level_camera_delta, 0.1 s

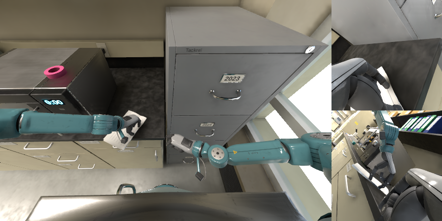R 13 517 213, -49 82 30, -70 -57 43, 0, tips 21 44 81, 17 48 125, 6 43 75. L -166 535 301, 1 100 1, -46 1 -89, 24, tips 16 -20 125, 15 -75 125, 7 -43 75. Camera 1450, 0 78 63, 100 0 0

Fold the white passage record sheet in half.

R500500500t500500500i500500500m500500500 L499503499500507500503t498503500i499501500m500500500
